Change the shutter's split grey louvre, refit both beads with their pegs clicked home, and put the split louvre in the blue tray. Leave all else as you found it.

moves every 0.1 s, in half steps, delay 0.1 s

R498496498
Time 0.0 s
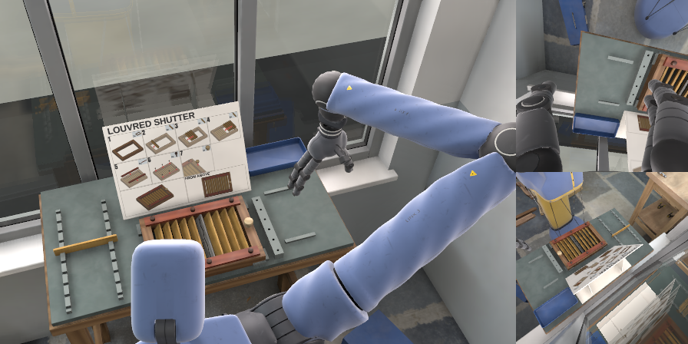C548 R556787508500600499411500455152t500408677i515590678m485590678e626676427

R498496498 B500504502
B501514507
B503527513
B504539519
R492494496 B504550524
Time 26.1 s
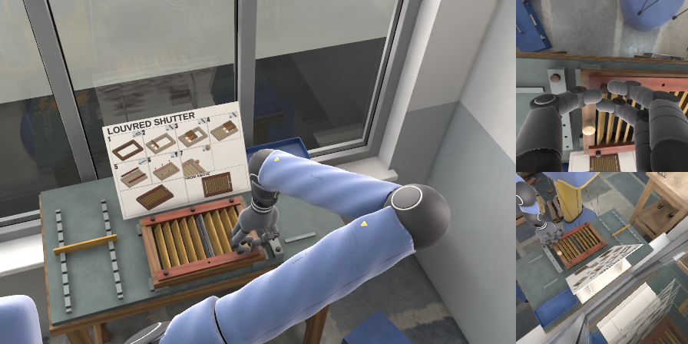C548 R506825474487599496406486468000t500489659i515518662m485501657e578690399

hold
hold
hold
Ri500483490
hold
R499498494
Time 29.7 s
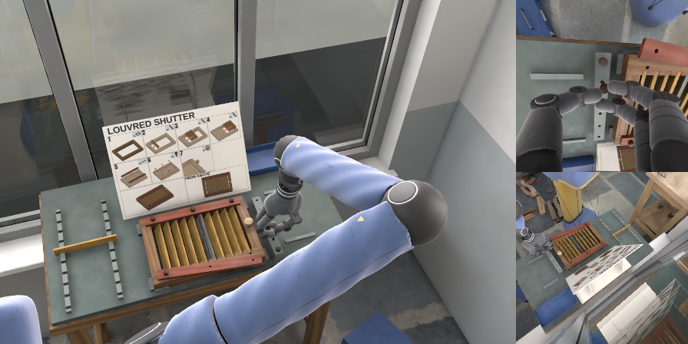C548 R524827488487599496406486469000t500489660i515517662m485500657e577690402

R499512498
R499514498
R500514500
R500512498
R499510498
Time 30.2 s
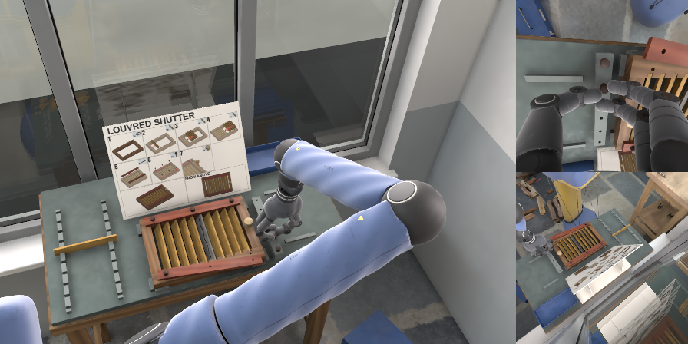C548 R524831488487599496406486469000t500489660i515517662m485500657e577692403

R499506498
hold
hold
hold
Rt500506497i500491495m500497499
Rt500501500i500499500m500499500
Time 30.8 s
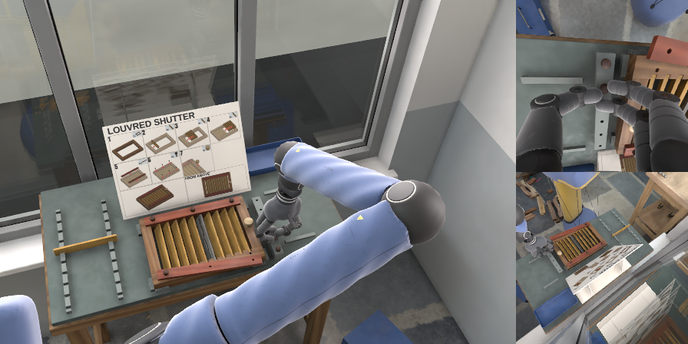C548 R524833488487599496406486469000t500489660i515517662m485500658e577693404

Rt500498500i500502500m500502500
Rt500497500i500503500m500503500
Rt500495500i500505500m500505500
Rt500489499i500511499m500516501
Rt500488499m500515501
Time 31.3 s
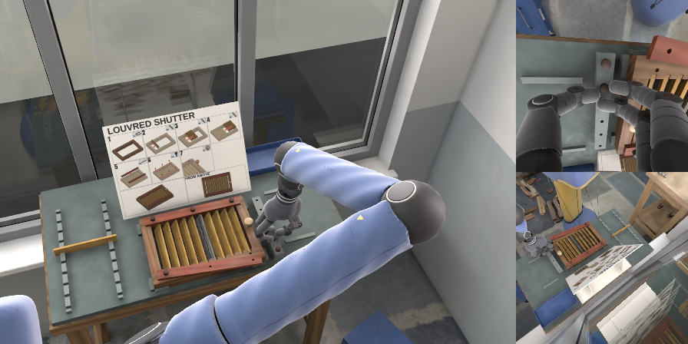C548 R524833488487599496406486469010t500482660i515523661m485507658e577693404

Ri500505499m500516502
Ri500498499m500510501
Rt500499500m500507501
hold
hold
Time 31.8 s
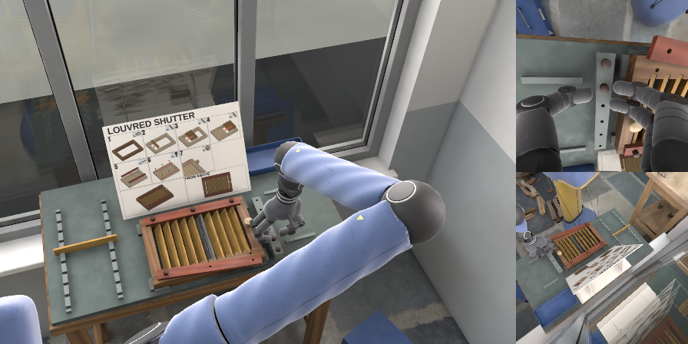C548 R524833488487599496406486469028t500474659i515525660m485524660e577693404

Ri500499500
hold
R499486496e502506500
R499464496e500494492
R487450501e497490495
R467448511e494494509
R440462521e494514534
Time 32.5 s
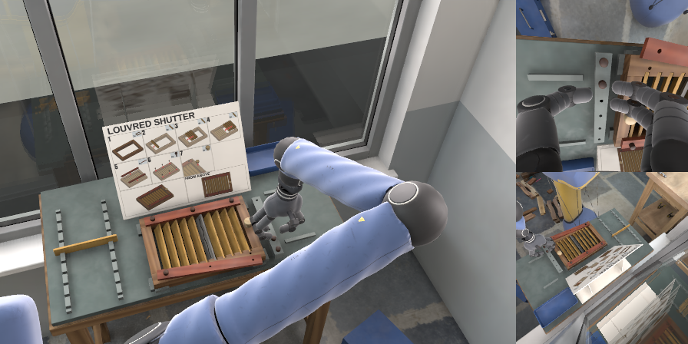C548 R522826489487599497406486469028t500474659i515524660m485524660e577691402

R414482531502500500500
R399496536
R395498537502500500500
R395498535
R395496535503500503500
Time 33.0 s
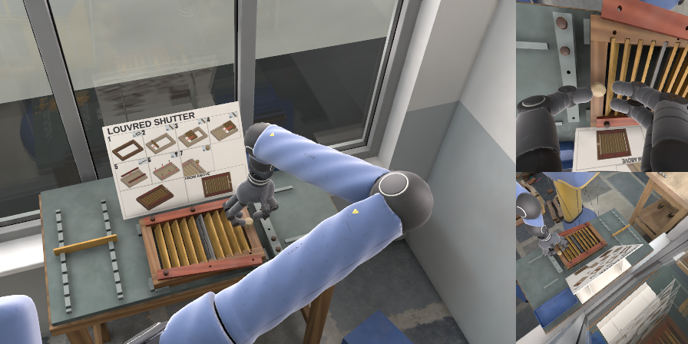C548 R498823498487599498406487469028t500474659i515524660m485524660e574702420

R398496533
R402496532504500501500
R415498529
R442498519
R467498509501500502500
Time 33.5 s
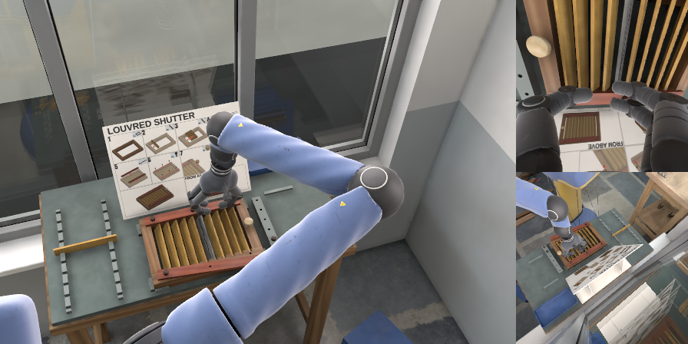C548 R474823507486599500406487469028t500474659i515524660m485524660e568721439

R476494505
R476494505e493538521
R474498506e494556525
R476500507e494564525
R478498505e491536520
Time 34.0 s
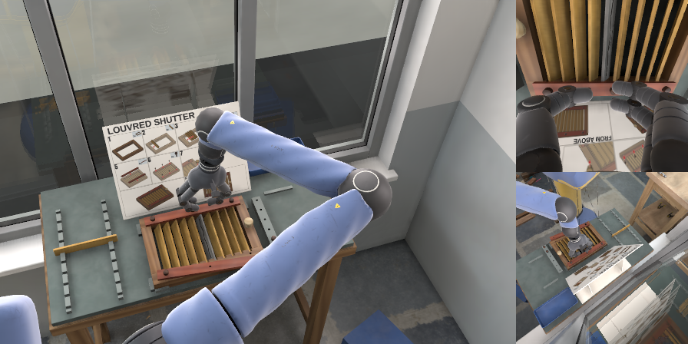C548 R467823509485599500406486469028t500474659i515524660m485524660e566732445

R476498505502500499500e486494515
R472504506e480460514
R470512507e474444514
R480510506e482456508
Re494476499
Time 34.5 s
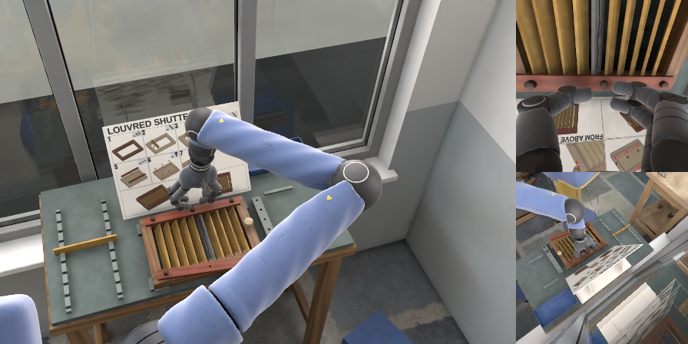C548 R461825511486599501406487469028t500474659i515524660m485524660e560721449

Re501488494
Re501486494
Re501490496
hold
hold
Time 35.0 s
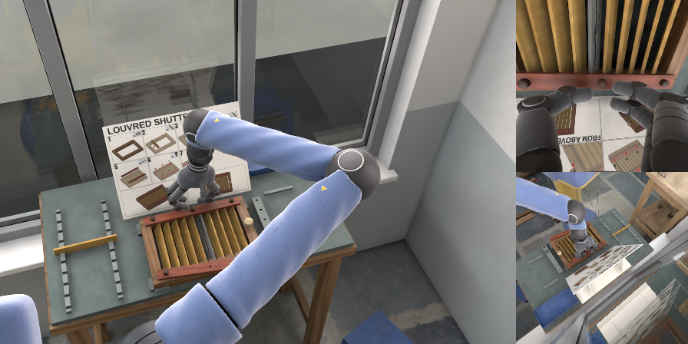C548 R460825511486599501406487469028t500474659i515524660m485524660e559717448

hold
R499510494t500504500i500497500m500497500
R500520492500498502500t500505500i500495500m500495500
R499518494t500505500i500495500m500495500
R500508498502500500500t500504500i500495500m500495500
